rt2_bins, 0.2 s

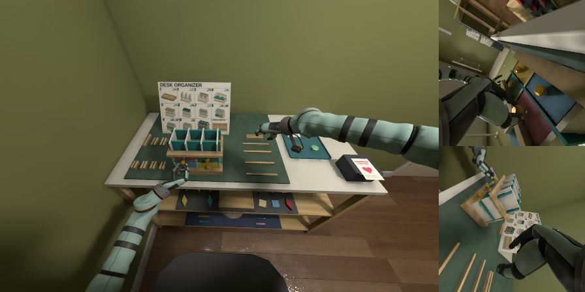R 576 -166 1003, 42 0 -91, 32 94 15, 22, tips 13 15 104, 12 64 105, 5 37 62. L 482 176 914, 96 -6 26, 6 100 1, 7, tips 12 -25 105, 13 -51 105, 6 -37 53. Base. Camera 112 3 1429, 69 3 -73, 4 -100 0

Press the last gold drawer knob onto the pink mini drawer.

0 128 128 128 128 128 128 184 128 128 128 128 128 128 128 128 128 130 128 127 128 127 131 255 128 128 128 128 128 128 128 128 128 128 128 128
